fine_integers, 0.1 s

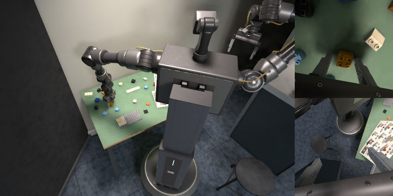R 266 -216 1377, -21 6 -98, 30 95 0, 110. L 182 593 760, 0 0 -100, 97 -23 0, 54. Base. Camera -725 38 2022, 63 17 -76, 27 -96 1
26595,-21626,137734,-4417,-28909,-472,11000,18190,59349,75994,24655,19469,-39,5449,0,0,0

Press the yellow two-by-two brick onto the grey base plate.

26580,-21606,137735,-4413,-28908,-468,11000,18198,59356,75981,24655,19476,-34,1449,3,0,-3
